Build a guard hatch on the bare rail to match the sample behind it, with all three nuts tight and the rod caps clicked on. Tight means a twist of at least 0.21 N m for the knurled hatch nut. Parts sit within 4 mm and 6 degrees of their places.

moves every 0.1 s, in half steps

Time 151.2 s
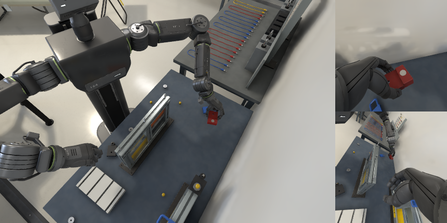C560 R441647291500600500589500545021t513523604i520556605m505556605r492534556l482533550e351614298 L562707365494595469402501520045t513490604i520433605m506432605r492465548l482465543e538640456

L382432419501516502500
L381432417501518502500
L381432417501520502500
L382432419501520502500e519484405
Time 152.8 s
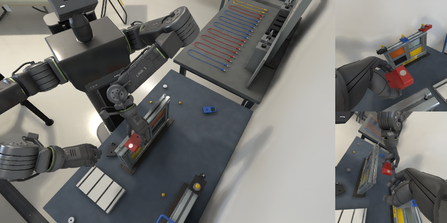C560 R441647291500600500589500545021t513523604i520556605m505556605r492534556l482533550e351614298 L470665314485595474415501553045t513490604i520432606m505432605r492465547l482465543e512591383

L378488457499506502500e412498429
L408508470e434514442
L441522483e464530454
L472520495e488528472
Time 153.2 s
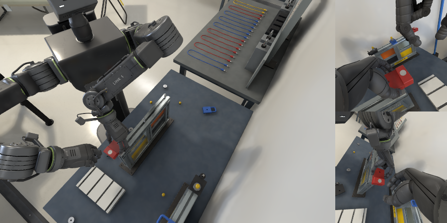C560 R440647291500600500589500545021t513523604i520556605m505556605r492534556l482533550e351614298 L455666308484595475416500554045t513490604i520432606m505432605r492465547l482465543e498592372

L490510501
hold
hold
hold
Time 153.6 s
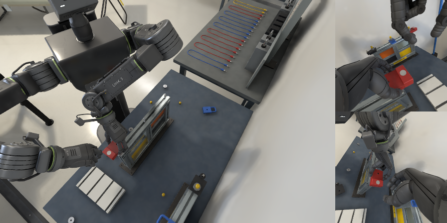C560 R441647291500600500589500545021t513523604i520556605m505556605r492534556l482533550e351614298 L454668308483595474416500554045t513490604i520432606m505432605r492465547l482465543e498594370

hold
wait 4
L501498504
L504498505
hold
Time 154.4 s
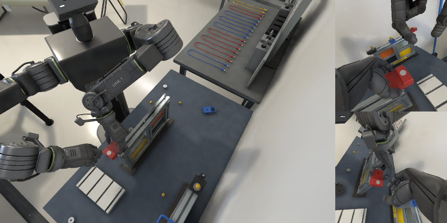C560 R441647291500600500589500545021t513523604i520556605m505556605r492534556l482533550e351614298 L454668308483595474416500554045t513490604i520432606m505432605r492465547l482465543e498594370

hold
hold
L502502501493502504500
L504504501490502507500
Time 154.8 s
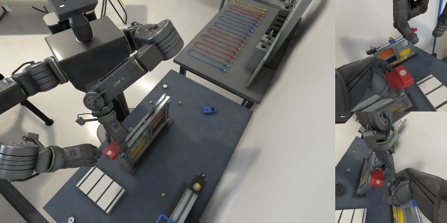C560 R441647291500600500589500545021t513523604i520556605m505556605r492534556l482533550e351614298 L454668308482594472416500555045t513490604i520432606m505432605r492465547l482465543e499594370

L505506503490502507500
L503506503493502506500t500487499i499507499m500506500r500499500
L501508502495500504500
L499510502
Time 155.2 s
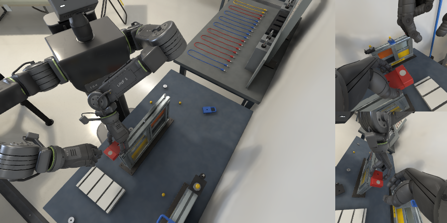C560 R441647291500600500589500545021t513523604i520556605m505556605r492534556l482533550e351614298 L455669308478592469417499556045t512490604i519433605m506432606r492464547l482465543e501596371

L499512502
L499514504
L501516504
L501516504
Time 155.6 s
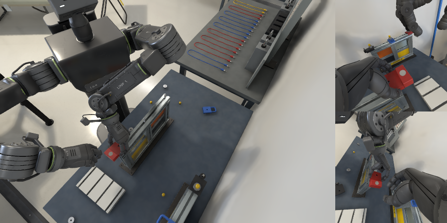C560 R441647291500600500589500545021t513523604i520556605m505556605r492534556l482533550e351614298 L454673308479592468417500555045t512490605i519433605m506432606r492464547l482465543e501597370

L501510504
hold
hold
hold
L499510504496500495500
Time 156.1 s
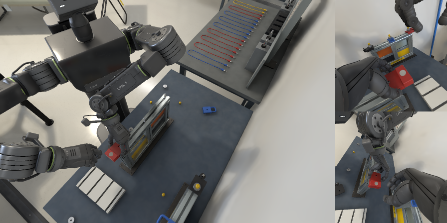C560 R441647291500600500589500545021t513523604i520556605m505556605r492534556l482533550e351614298 L454674308479592468417500555045t512490605i519433605m506432606r492464547l482465543e501598369

L497520505493500490500e487518483
L495524505490500486500e483524478
L495522505489500484500e485526477
L497516505e491526482
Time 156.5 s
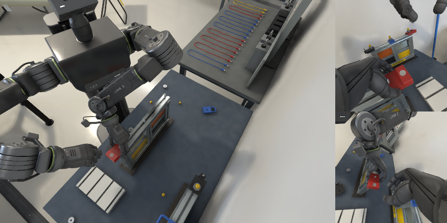C560 R441647290500600500589500545021t513523604i520556605m505556605r492534556l482533550e351614298 L454678308485592464417509555045t512490605i519433605m506432606r492464547l482465543e498601366

L497512505496500493500e503526487
L499506504e510526493
L503502503500500500500e516522498
L504504501504500507500e518512503
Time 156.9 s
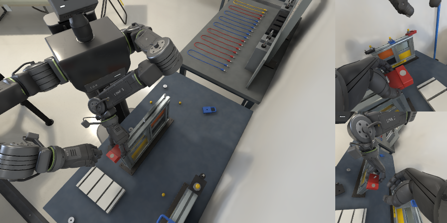C560 R441647291500600500589500545021t513523604i520556605m505556605r492534556l482533550e351614298 L454679308488592462417512555045t512489605i519432605m506432606r492464547l482465543e499606364

L504506499508500512500e517502508
L504508501509500516500
L504510501508500514500
L502510501507500510500
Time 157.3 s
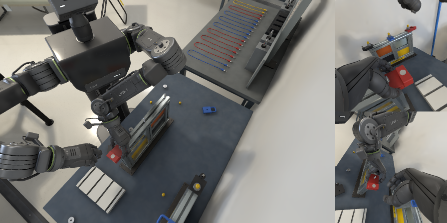C560 R441647291500600500589500545021t513523604i520556605m505556605r492534556l482533550e351614298 L454680308480592467417502555045t513489605i519432605m506432606r492464547l482465543e503606366

L501508502
hold
hold
hold
Lt500494500i500504500m500503500
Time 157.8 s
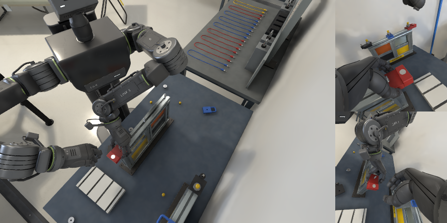C560 R441647291500600500589500545021t513523604i520556605m505556605r492534556l482533550e351614298 L454681308478592468417499555045t513489605i519432605m506432606r492464547l482465543e504607366

Lt500499500i500500501m500501500
Lt500501500i500499500m500499500
Lt500501500i500498500m500498500
Lt500502500i500498499m500497500
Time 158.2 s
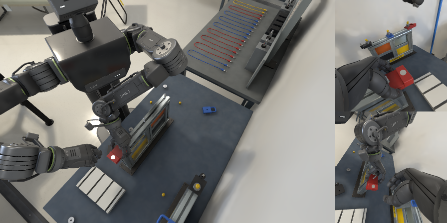C560 R441647290500600500589500545021t513523604i520556605m505556605r492534556l482533550e351614298 L454681308478592469417499555048t513491605i520431606m506431606r492464547l482465543e504607366

Lt500502500i500497500m500497500
Lt500506500i500495500m500494500r500501503l500500502
Lt500505500i500495500l500501503
Lr500502506l500502505
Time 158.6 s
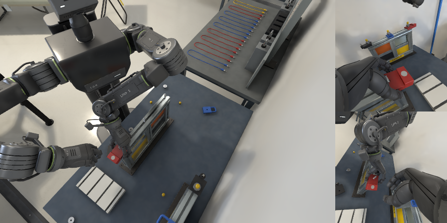C560 R441647291500600500589500545021t513523604i520556605m505556605r492534556l482533550e351614298 L454681308478592469417499555058t513496605i520426606m506425606r492465549l482466544e504607366

Lt499501500r500500503
L501488504m500500499r500500503l500500503e493482504
L502466508r500500502l501500501e490458515
L513446523500502500500l501500501e501440533
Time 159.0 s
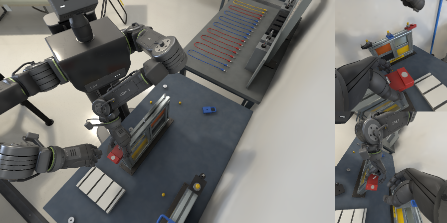C560 R441647291500600500589500545021t513523604i520556605m505556605r492534556l482533550e351614298 L455679308478592469417499555060t512497605i520424605m506425605r492465553l482467548e503604367

L531432550l500500501e528438556
L541434565r500500501l500500501e544446569
L544446567500500500500l500500501e546460566
L532464549
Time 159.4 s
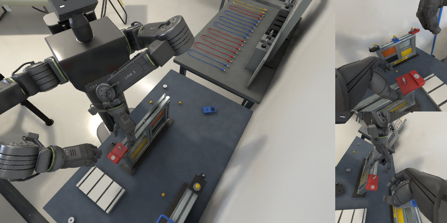C560 R441647291500600500589500545021t513523604i520556605m505556605r492534556l482533550e351614298 L461668317478592468417500556060t512497605i520424605m506425605r492466554l482467549e509594378

L516482527r500501501
hold
hold
hold
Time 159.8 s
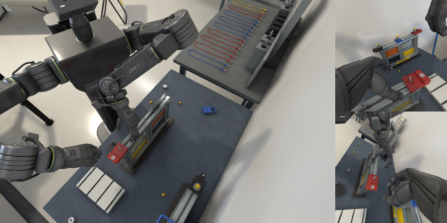C560 R441647290500600500589500545021t513523604i520556605m505556605r492534556l482533550e351614298 L462666320478592468417500556060t512497605i520424605m506425605r492466555l482467550e511592381

hold
B499504500
B495516501
L504498505 B489530501
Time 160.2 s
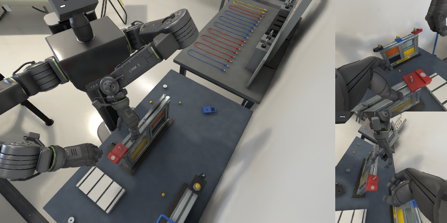C560 R442648292501600501589499545021t513523604i520556605m505556605r492534556l482533550e353614300 L463666321479593469417499556060t512497605i520424605m506425605r492466555l482467550e513592384

B485540502
B485543502
B487538502
B491525501
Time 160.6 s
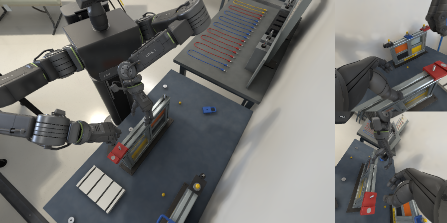C560 R455646310500600499589500545021t513523604i520556605m505556605r492534556l482533550e363614315 L476665340478592468417500555060t512497605i520424605m506425605r492466555l482467550e523592400

hold
hold
hold
hold
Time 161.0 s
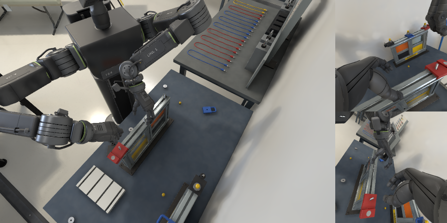C560 R454647310500600501589499545021t513523604i520556605m505556605r492534556l482533550e365614317 L476666339478593469417499555060t512497605i520424605m506425605r492466555l482467550e524592401

hold
hold
hold
hold
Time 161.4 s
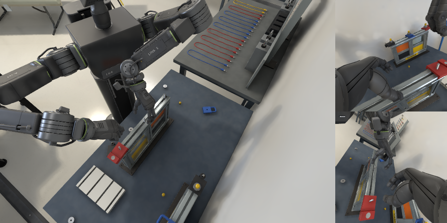C560 R455647311500600500589500545021t513523604i520556605m505556605r492534556l482533550e365614317 L477666341478592468417499555060t512497605i520424605m506425605r492466555l482467550e524592401

hold
hold
hold
L523500516502518499500e523494531
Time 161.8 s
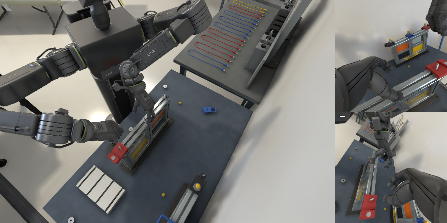C560 R455647310500600500589500545021t513523604i520556605m505556605r492534556l482533550e365614317 L476666340478592469417499555060t512497605i520424605m506425605r492466555l482467550e524592401

L545504527506538498500e555498563
L572508542510558497500e589512604
L587512552512572497500e598528628
L597520558513580494500
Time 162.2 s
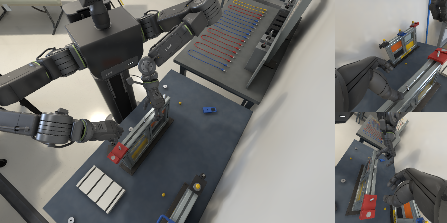C560 R455647310500600500589499545021t513523604i520556605m505556605r492534556l482533550e365614317 L487667346472594481438497578060t512497605i520424605m506425605r492466555l482467550e537594417

L597528558510584491500e579552634
L597538558507584490500e570578624
L599550557505584488500e563602613
L602564559503584487500e550616598
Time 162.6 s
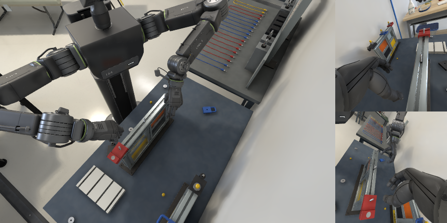C560 R455647311500600500589499545021t513523604i520556605m505556605r492534556l482533550e365614317 L505674357473596502485494599060t512497605i520424605m506425605r492466555l482467550e551607441

L603576563501584487500e536610583
L603586564498584486500e521594567
L602592567494584487500e510580551
L600596567492584488500e505570534
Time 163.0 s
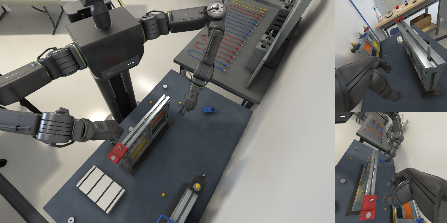C560 R455647311500600500589500545021t513523604i520556605m505556605r492534556l482533550e365614317 L524689369484598512535494593060t512497605i520424605m506425605r492466555l482467550e556625454

L600596567491582490500e503560520
L600596567489580491500e503552510
L601596569487580491500e500548494
L599594572486578494500e501544487
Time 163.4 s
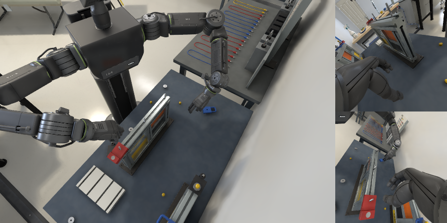C560 R455647311500600500589500545021t513523604i520556605m505556605r492534556l482533550e365614317 L543707381495599511575497566060t512497605i520424605m506425605r492466555l482467550e556635458

L600594574486578496500e502542470
L597594570487574497500
L589592564487568497500
L566582550491552498500e497542451
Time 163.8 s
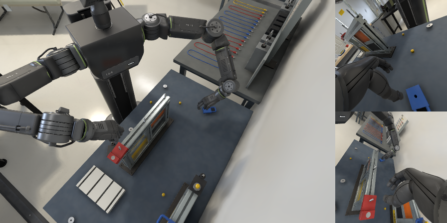C560 R455647311500600500589500545021t513523604i520556605m505556605r492534556l482533550e365614317 L561724394499600503597501526060t512497605i520424605m506425605r492466555l482467550e556644452

L542566532493536498500e496534455
L521538515497520497500
hold
L501502502
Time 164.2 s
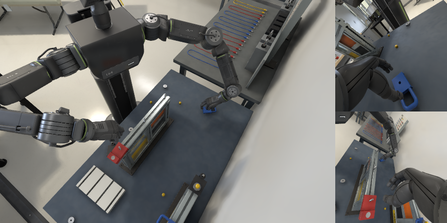C560 R455647311500600500589500545021t513523604i520556605m505556605r492534556l482533550e365614317 L567733398499600500599501510060t512497605i520424605m506425605r492466555l482467550e556648447

hold
hold
hold
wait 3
L498498499
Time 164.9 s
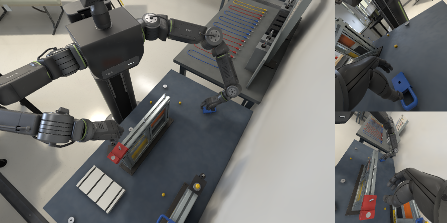C560 R455647311500600500589500545021t513523604i520556605m505556605r492534556l482533550e365614317 L567733398500600500600500510060t512497605i520424605m506425605r492466555l482467550e556648447

hold
hold
hold
L496514501
L497528503
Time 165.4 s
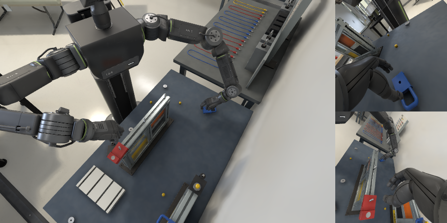C560 R455647311500600500589500545021t513523604i520556605m505556605r492534556l482533550e365614317 L567734397500600500600500510060t512497605i520424605m506425605r492466555l482467550e556648446

L497542503
L498542501
L498530501
L498514501
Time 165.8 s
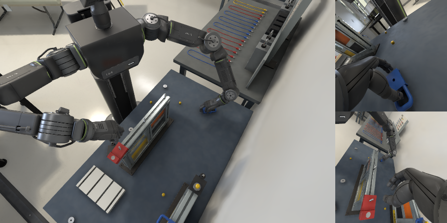C560 R455647311500600500589500545021t513523604i520556605m505556605r492534556l482533550e365614317 L566741397499600500600501510060t512497605i520424605m506425605r492466555l482467550e555653443

hold
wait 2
Lt500499500i500503500m500503500
Lt500496500i500505500m500505500
hold
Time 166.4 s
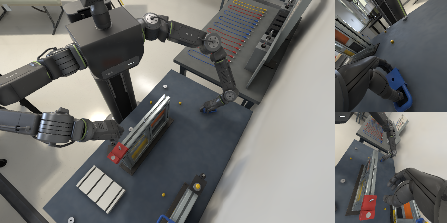C560 R455647311500600500589500545021t513523604i520556605m505556605r492534556l482533550e365614317 L567742398500600500600500510057t512496605i520427605m506427605r492466555l482467550e555654443

Li500505500m500505500
Lt500497500i500505500m500505500
Lt500497500i500505500m500505500
Lt500496500i500505500m500505500
